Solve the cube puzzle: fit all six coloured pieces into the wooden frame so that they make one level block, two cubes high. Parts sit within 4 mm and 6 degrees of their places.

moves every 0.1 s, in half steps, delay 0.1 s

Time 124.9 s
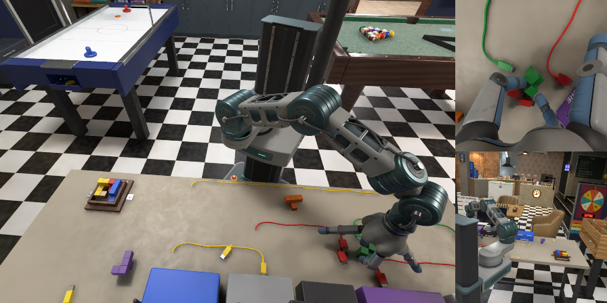C547 R601664309500600500458500409028t500476658i624500638m500524658r376500638e552577357

Rt500506500m500494500
Rt500506500m500494500
Rt500506500m500494500
Rt500502499m500497498
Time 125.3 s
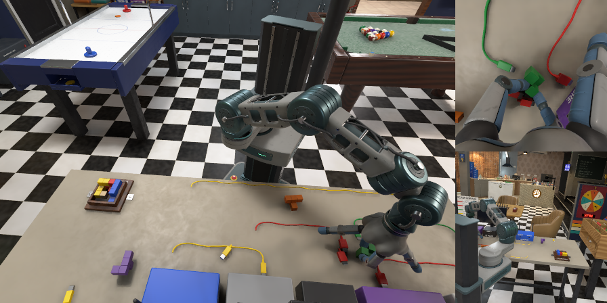C547 R601664309500600500458500409017t500482658i624500638m500518658r376500638e552577357

Rt500504497i498500502m500494496r502500502
R498490501500502500500i495500504m500493496r505500504
R498472501t500506498i494500505m500491497r506500505
R484454504500504500500i494500505r506500505
R464440508500508500500i493500505r507500505
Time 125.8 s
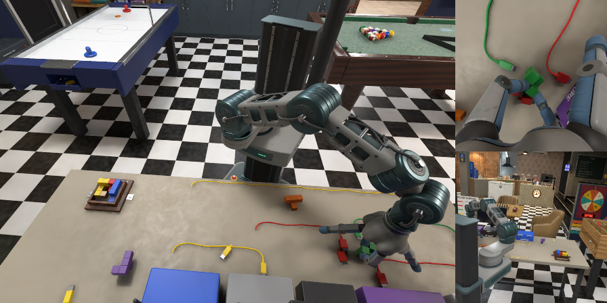C547 R601662309500600500457500410016t500483657i620500642m500518658r380500642e551575358

R431448519500514500500i493500505r507500505
R401470527500522500500
R382492533502526499500i495500503r505500503
R374500535503528501500e412468547
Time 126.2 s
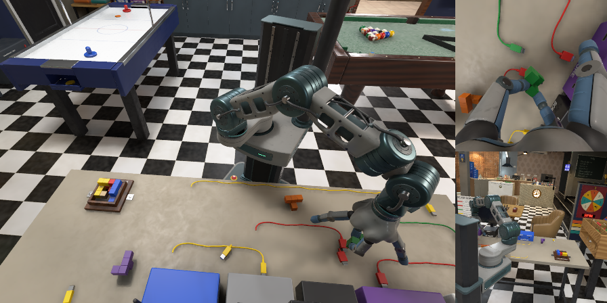C547 R587652313500600499448499414015t500483658i613500647m500518659r387500647e540566364

R374502535503528501500e416472551
R376504534501528502500e423472552
R376504534501528502500
R376504534503528501500
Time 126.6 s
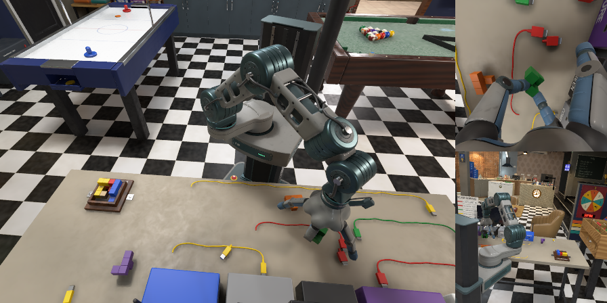C547 R560653320500600499432499427015t500483658i609500649m500518659r391500649e522560375

R376504534502528499500
R373506533500528500500
R373504533501528502500
R376504534501528502500
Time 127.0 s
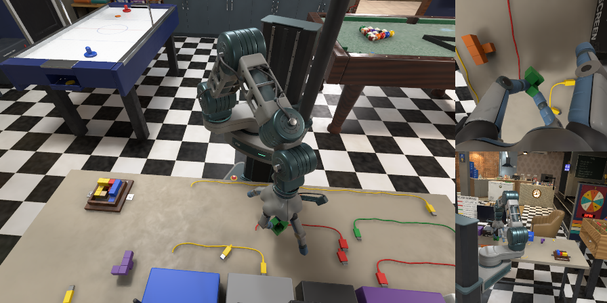C547 R533654327500600499418500443015t500483658i609500649m500518659r391500649e507554385

R376504534501528502500
R376504534501528502500
R375504533500528500500e453500539
R376506534502528499500
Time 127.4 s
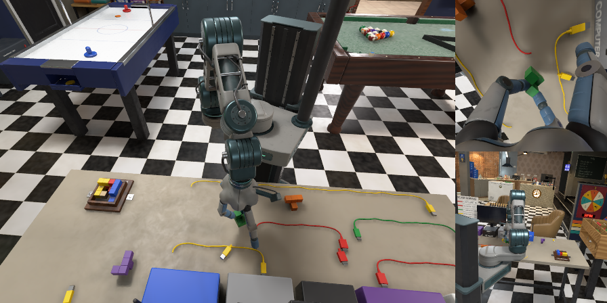C547 R506655334500600499408499461015t500483658i609500649m500518659r391500649e496551395

R377506536501528502500
R375506533501528502500
R375504533500528500500
R374504535500528500500
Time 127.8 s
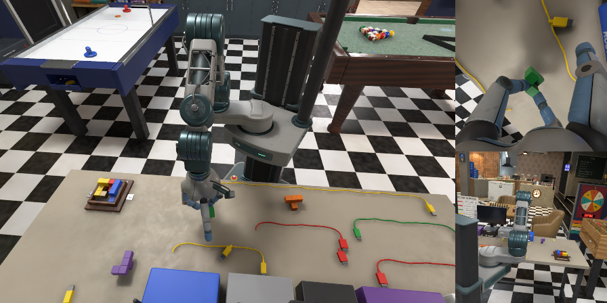C547 R479656341500600500402500481015t500483658i609500649m500518659r391500649e486551401

R382506533501526502500
R395512528501524502500
R416518522499520503500e466520504
R445524516498512501500
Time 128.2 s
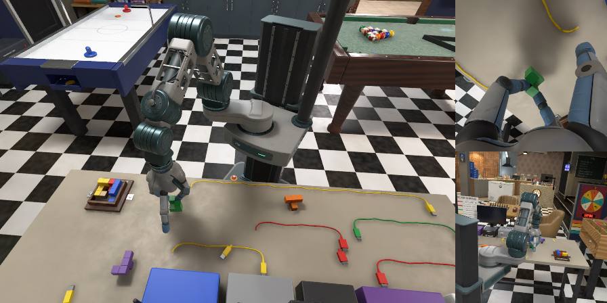C547 R454658348500600500400500501015t500483658i609500649m500518659r391500649e476553404

R473520510500506500500
hold
R499502498
hold
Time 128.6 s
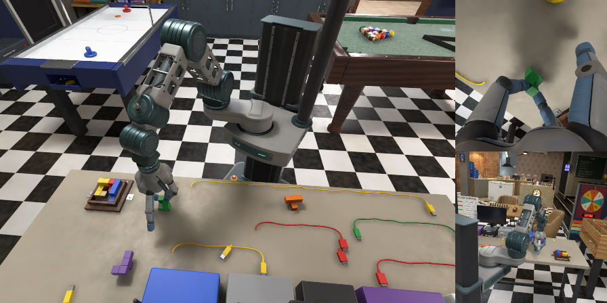C547 R446661350500600500400500507015t500483658i609500649m500518659r391500649e472556404

hold
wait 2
R502498499
hold
R502500499
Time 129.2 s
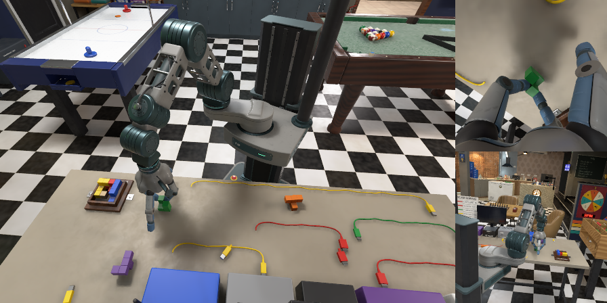C547 R446661350500600500400500507015t500483658i609500649m500518659r391500649e472556404

hold
hold
R501506502496500502500
R501512502495502503500
R502514504494502501500
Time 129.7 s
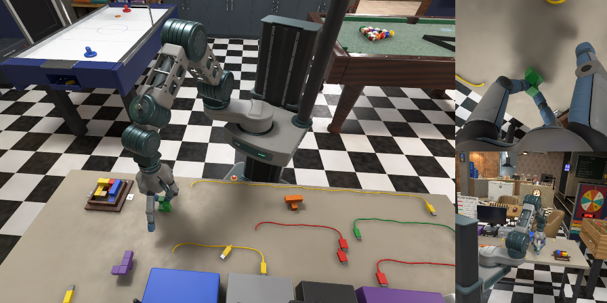C547 R447662350499600499400499507015t500483658i609500649m500518659r391500649e472555404

R501512502494502501500t500505498i500500501m500490495
R501508502
hold
hold
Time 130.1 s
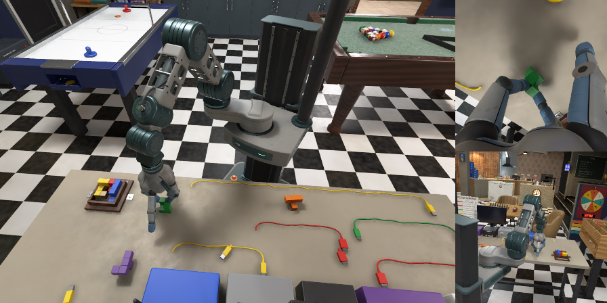C547 R447664351498600496400499508015t500483658i610500650m500517658r391500649e472556405

Rt500502499m500495498
Rt500501500m500500501
Rt500498500m500502500
Rt500496500m500504500
Rt500492499i504500497m500507498r496500497
Ri509500493r491500494
Rt500497499i509500493m500503499r491500494
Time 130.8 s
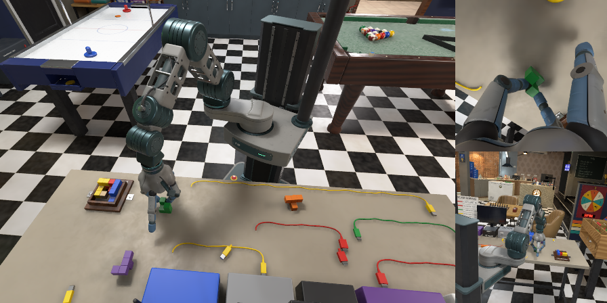C547 R447665351498600496400499508023t500479658i610500650m500521659r390500649e472556405

Ri510500492r492500494
Ri507500494m500499500r493500494
Ri505500495r494500495
Ri503500497
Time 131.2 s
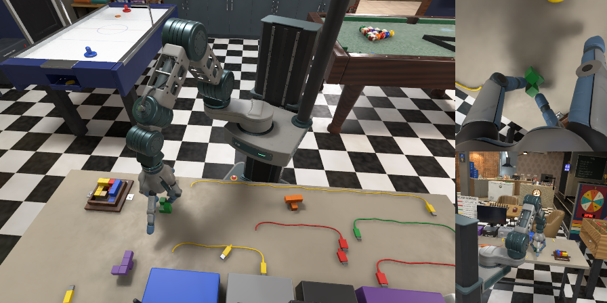C547 R447665351498600496400499508029t500476657i621500641m500525657r380500642e472556405

hold
hold
R500478500t500498500m500502500
R500458500500498500500
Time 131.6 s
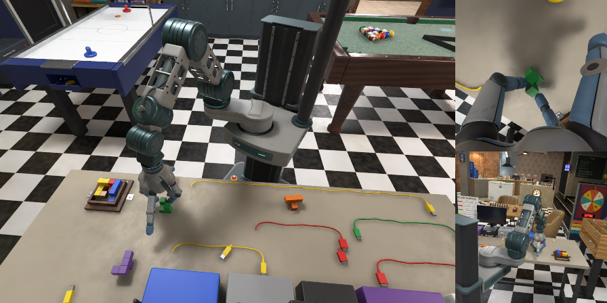C547 R447665351498600496400499508029t500476657i624500638m500524657r376500638e472556405

R500452500500490500500
R498460501502478499500
R497472499503462501500
R497482499503446501500
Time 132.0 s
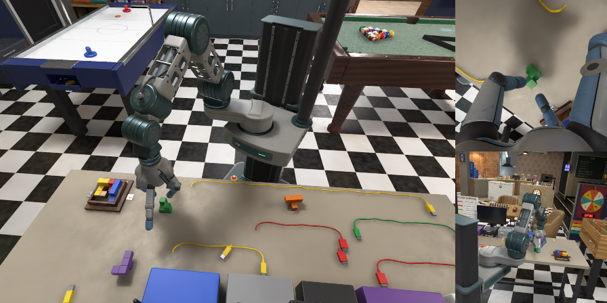C547 R447656351499600496400499500033t500474657i624500638m500526657r376500638e474552409

R496490497502428499500
R496496497502416499500
R496500497503410501500
R497500499504408503500e497510495
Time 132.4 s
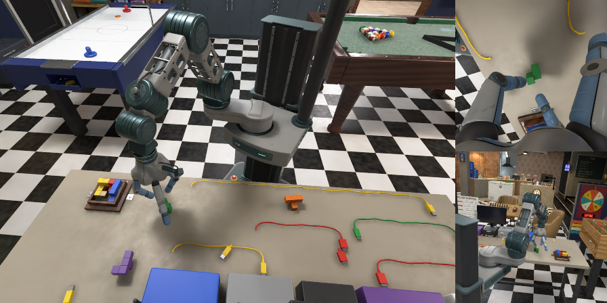C547 R446653350501600497413499452033t500474657i624500638m500526657r376500638e473552409

R496502497504414503500
R497506499503422501500
R499510498501434502500
R499512498501448502500
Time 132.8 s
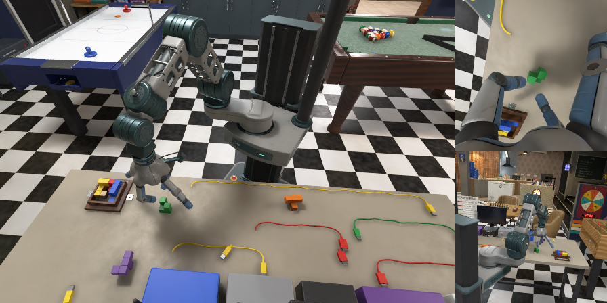C547 R445654350501600499459500409033t500474657i624500638m500526657r376500638e473554407

R498516501501460502500
R497520499501472502500
R500514500500486500500
R502504499500496500500
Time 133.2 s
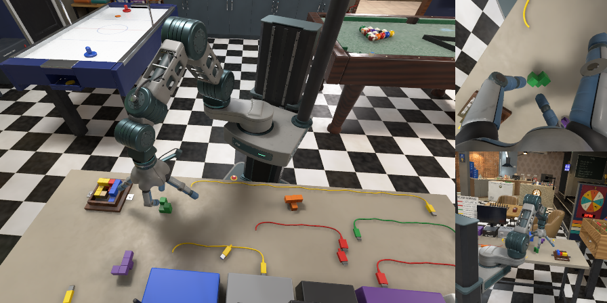C547 R445657350500600500490500401033t500474657i624500638m500526657r376500638e472555406

hold
hold
R500508500500498500500
R501518502
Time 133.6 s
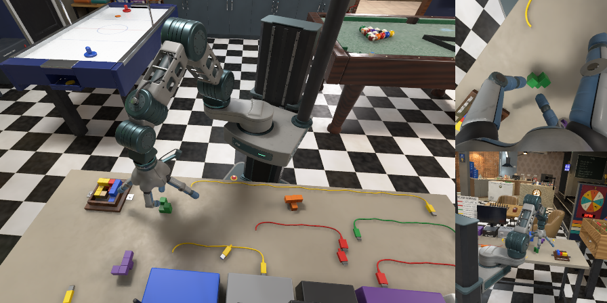C547 R445658350500600500492500400033t500474657i624500638m500526657r376500638e472555405

R500524500
R502522499
R502520499
R500518500
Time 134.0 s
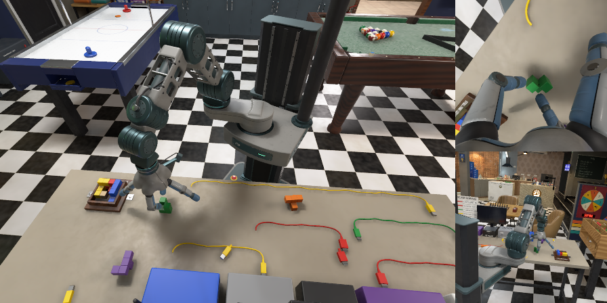C547 R445662350500600500493500400033t500474657i624500638m500526657r376500638e471557404

R500512500
hold
R500500500
R500500500500498500500
hold
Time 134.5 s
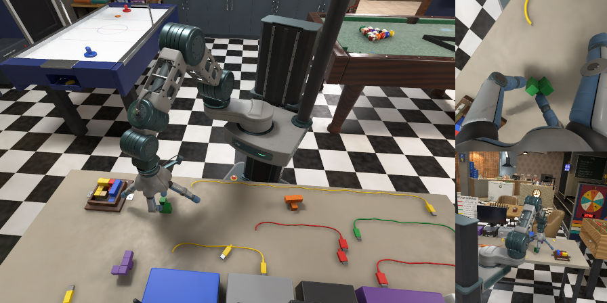C547 R446665350500600500493500400033t500474657i624500638m500526657r376500638e471558403

hold
Rt500505500m500495500
hold
Rt500505500m500495500
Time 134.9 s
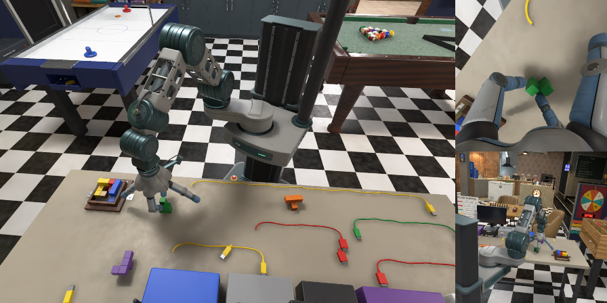C547 R446665350500600500494500400029t500476657i624500638m500524658r376500638e471558403

Rt500505500m500495500
Rt500505500m500495500
Rt500505500m500495500
Rt500505500m500495500
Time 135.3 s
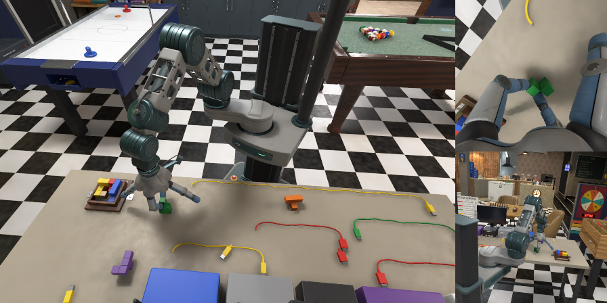C547 R446665350500600500494500400017t500482658i624500638m500519658r376500638e471558403

Rt500502499m500496498
R500496500t500503498i496500504m500494497r505500504
R497482499i495500505m500494496r507500506
R491464500t500506498i493500506m500492497
R464454505i494500505r507500505
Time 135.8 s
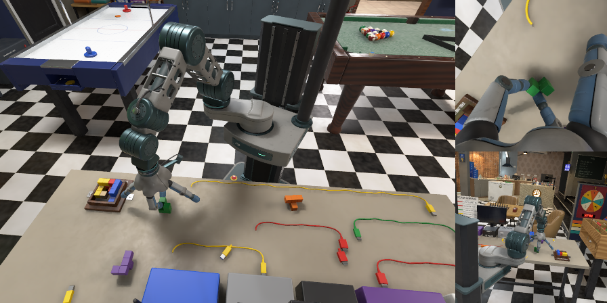C547 R445663350500600500494500400015t500483658i621500640m500517658r379500641e471557403

R433450506t500505498r507500505
R403456509i496500503r507500505e464512508
R384460512e452524503
R373462513500502500500
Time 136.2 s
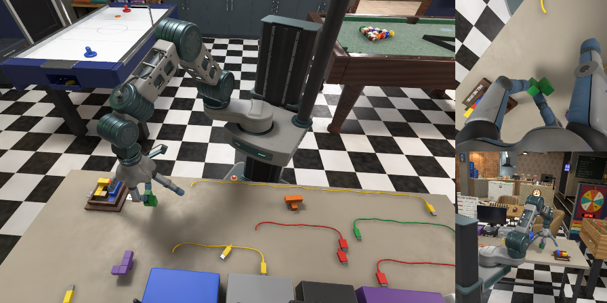C547 R432653351500600500494500400015t500484658i616500645m500518658r387500647e467557406

R371466512i497500502r502500501
R372478511
R371490512
R371498512i497500502
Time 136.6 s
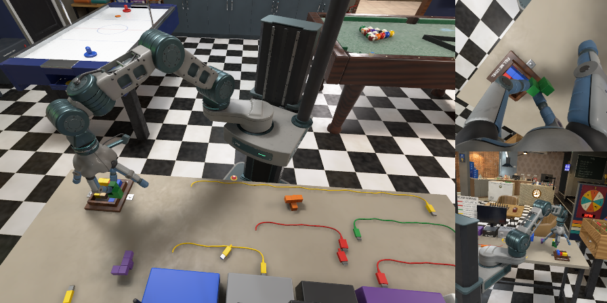C547 R405646354501600500493500400015t500484658i613500647m500518658r391500649e454564403

R374502510
R393510507
R420520504
R455534501
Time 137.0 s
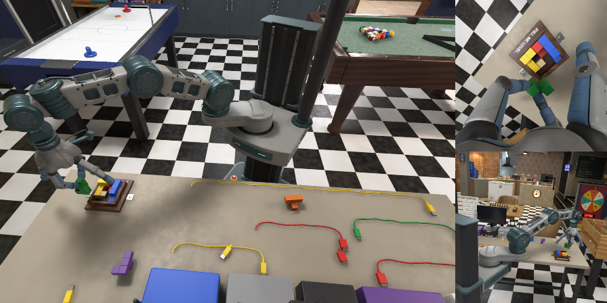C547 R379646356501600500493500400015t500484658i610500649m500518658r391500649e438580396

R481544499
R495546498
R498542496
R499526498
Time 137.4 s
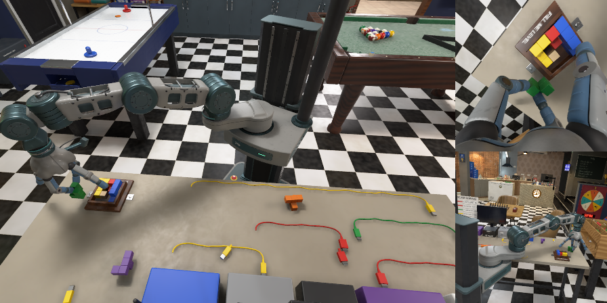C547 R373654357501600500493500400015t500484658i610500649m500518658r391500649e435589393

R499510498
hold
hold
R504500500499500498500
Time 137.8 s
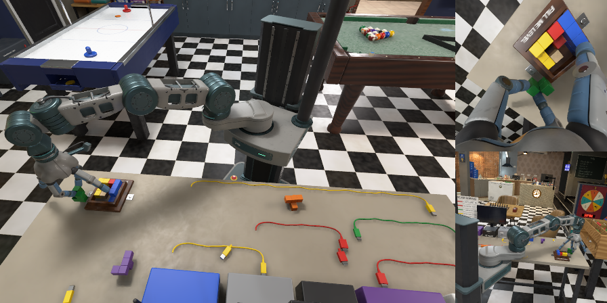C547 R373658356500600500493500400015t500484658i610500649m500518658r391500649e435589393

R505498502500502496500
R505498502500502496500
R506500499499502494500
R506500499
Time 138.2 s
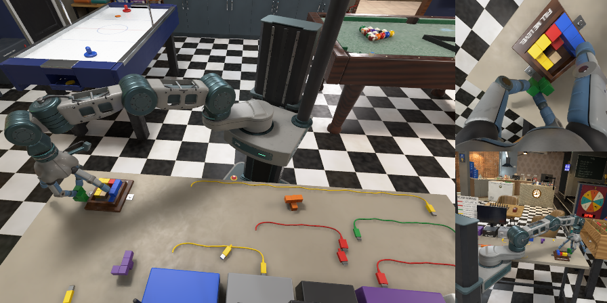C547 R374658357503600500492500400015t500484658i610500649m500518658r391500649e434590393

R507500501498502496500
R510494502498500496500
R514488501e501486511
R517488498
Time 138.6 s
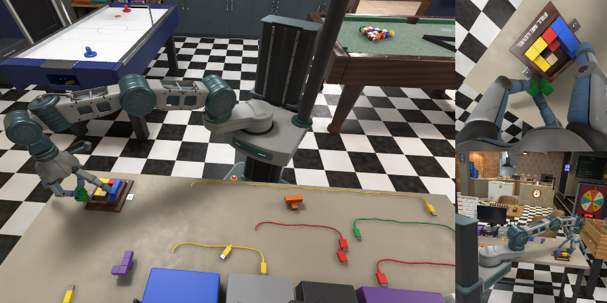C547 R375657357505600499491499400015t500484658i610500649m500518658r391500649e434590393

R516488501
R518490500
R520492499
R519494501t500504499m500491496
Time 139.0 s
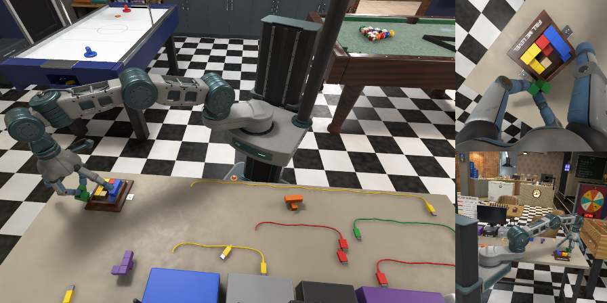C547 R378655356506600499491499400015t500484658i610500649m500518658r391500649e435585395

R518494500
R520496499
R520498499
R521502500
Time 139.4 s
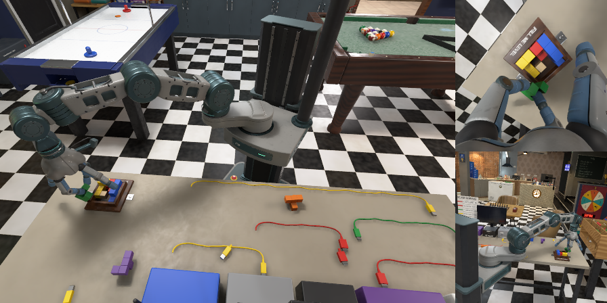C547 R382654356506600499491499400015t500483658i610500649m500517658r391500649e437581398

R521504498
R520504499
R518504500
R516508501
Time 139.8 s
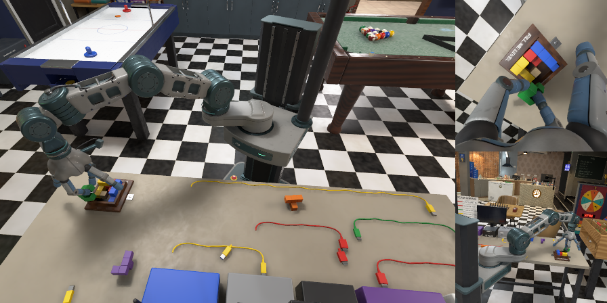C547 R387654356506600499491499400015t500483658i610500649m500517658r391500649e440578399

R517508498
hold
R504498500
R505484502
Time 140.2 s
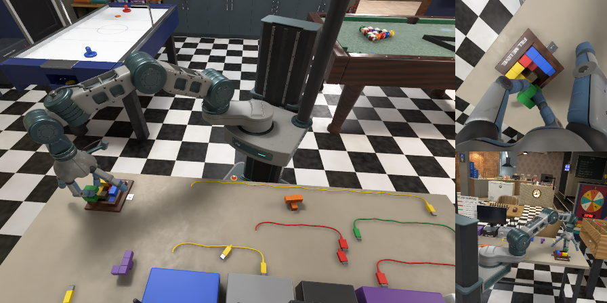C547 R390656355506600499491499400015t500483658i610500649m500517658r391500649e442576400

R510472502502500504500
R518484504502500508500
R526504507500500509500e531476520
R519508506499500507500e520488517
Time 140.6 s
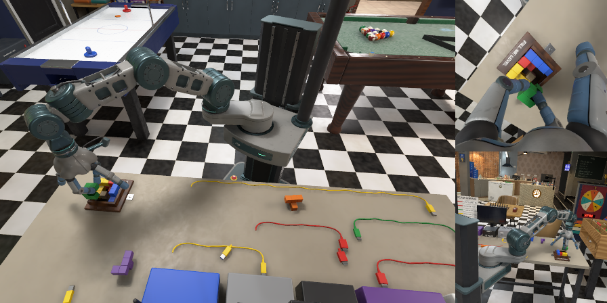C547 R392652356503600499491500400015t500483658i610500649m500517658r391500649e445572401

hold
hold
hold
R501502502501500502500
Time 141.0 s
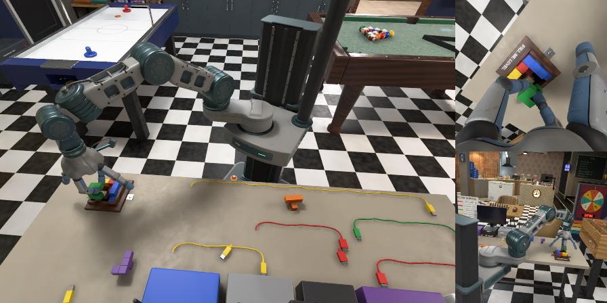C547 R394653357500600499491499400015t500483658i610500649m500517658r391500649e447571403

R501502502503500505500
R503502501501498506500
R502502499501498506500
R501504502502500508500
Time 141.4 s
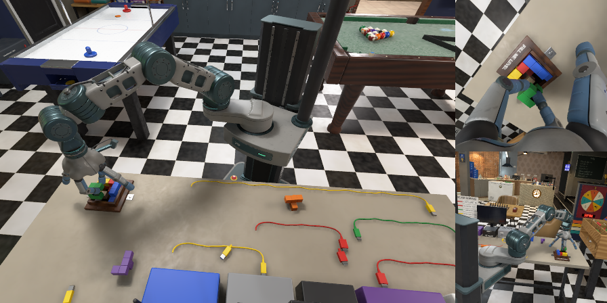C547 R394654357497600500492500400015t500483658i610500649m500517658r391500649e449570403

R502504499502500508500
R502502499501498506500
R500502500501498506500
R500506500
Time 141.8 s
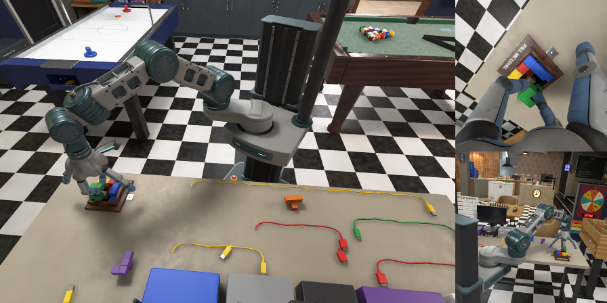C547 R394654357492600501493500400015t500483658i610500649m500517658r391500649e451569403

R502510499
R500510500
R500508500
R500504500
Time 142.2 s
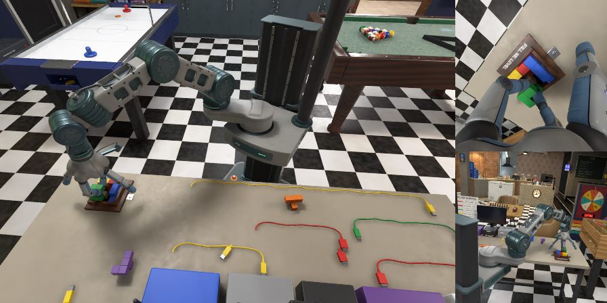C547 R394656357490600501493500400015t500483658i610500649m500517658r391500649e451569402

R500502500
hold
hold
R500506500
R497510499503502501500
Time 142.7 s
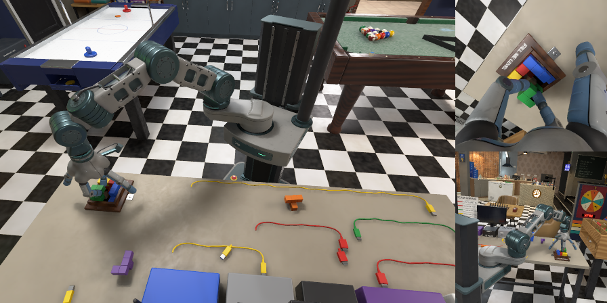C547 R394657357490600501493500400015t500483658i610500649m500517658r391500649e451569402

R497508499
hold
hold
Rt500504498m500495498
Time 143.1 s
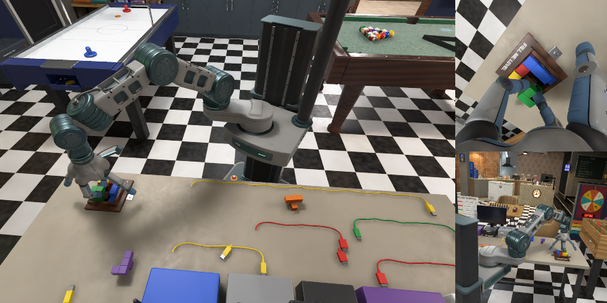C547 R394658357490599502492502400015t500483658i610500649m500517658r391500649e451570401

R500498500t500501499m500498499
Rt500499500m500501500
Rt500497500m500503500
Rt500495500m500505500
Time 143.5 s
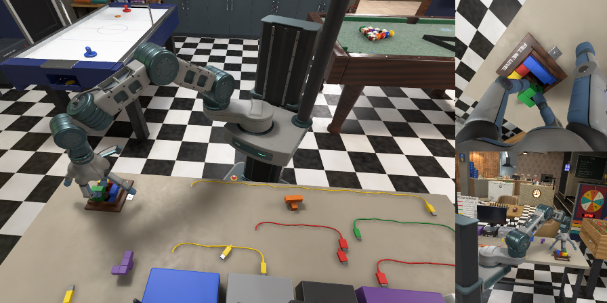C547 R394658357490599502492502400017t500482658i610500649m500518658r391500649e451570401

hold
Ri505500496m500502500r494500496
Rt500500499i509500493m500500499r491500494
Ri511500491r488500492
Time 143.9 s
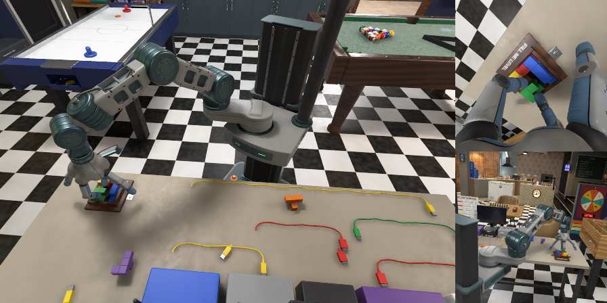C547 R394658357490599502492502400026t500477658i610500649m500522658r390500649e451570401

Ri509500493r491500493
Ri506500495r494500495
Ri504500497r496500497
hold
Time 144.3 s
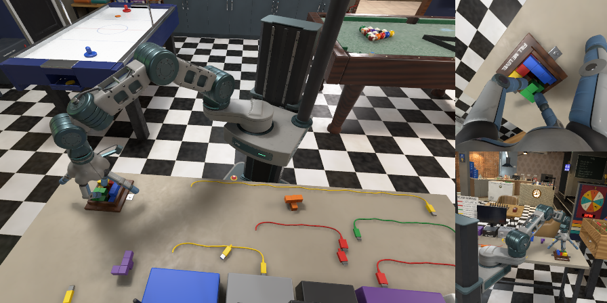C547 R394658357490599502492502400024t500478657i622500640m500522657r378500640e451570401

hold
R497500499
R496500500
R494500501
R492500502
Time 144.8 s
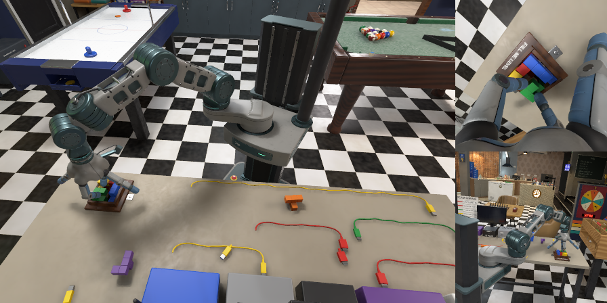C547 R393658357490599502492502400024t500478657i624500638m500522657r377500639e451570401

hold
hold
hold
R500480500
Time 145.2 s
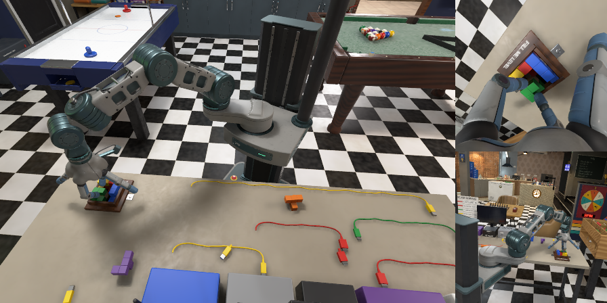C547 R392658357490599502492502400024t500478657i624500638m500522657r376500639e450571401

R506460499
R532456497500498500500
R564468493499498498500
R596482490499498498500
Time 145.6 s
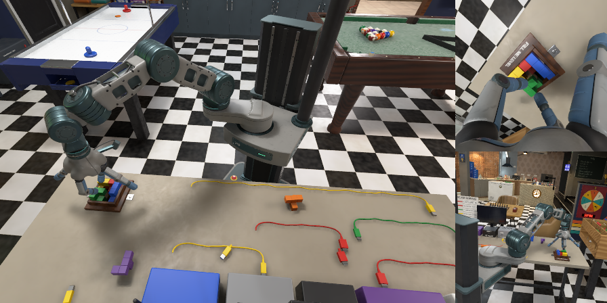C547 R395652357490599502493501400024t500478657i624500638m500522657r376500639e453567402

R620494486501496497500e561462522
R630502485500494496500e560470523
R633504486
R634504488500496496500
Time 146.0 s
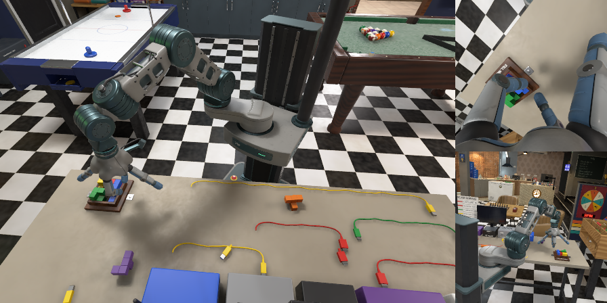C547 R419650354491600501496501400024t500478657i624500638m500522657r376500639e465559407

R636502487500496496500
R636502487500496496500
R634504488500496496500
R634504488500496496500
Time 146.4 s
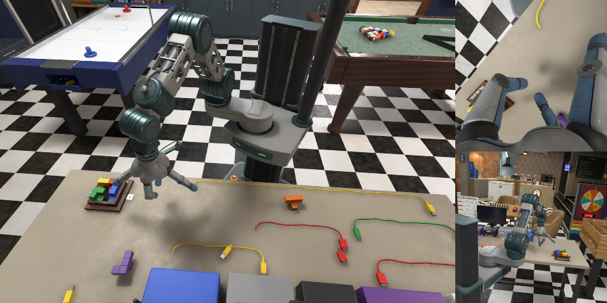C547 R448650352492600500498500400024t500478657i624500638m500522657r376500639e477552410

R635504490502496495500e544492502
R634502492502496495500e542496503
R634502492500496496500
R635502494500496496500
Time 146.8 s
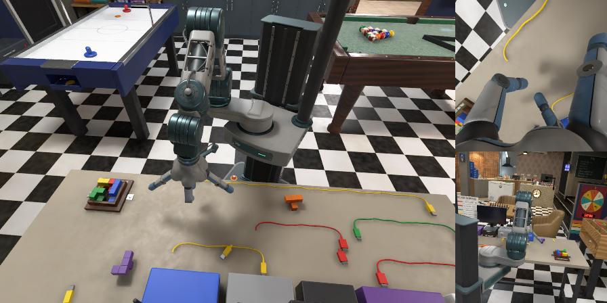C547 R476651350495600501501501400024t500478657i624500638m500522657r376500639e487550411

R636504496500494496500
R635504499
R632502502501496497500
R632502502501496497500e543508484
